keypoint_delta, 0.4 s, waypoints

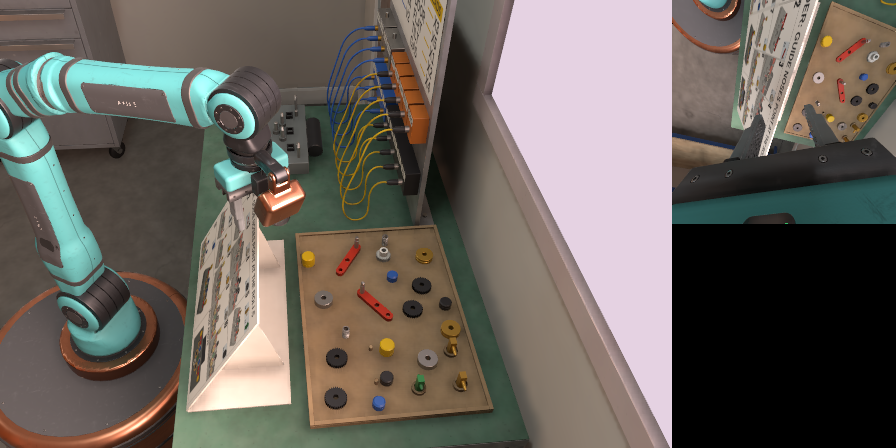R -122 703 717, 0 100 0, 81 0 58, 56. Base. Camera 1018, 1 71 70, 100 -2 0

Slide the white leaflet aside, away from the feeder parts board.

R497509516485500535512500466 B500500500
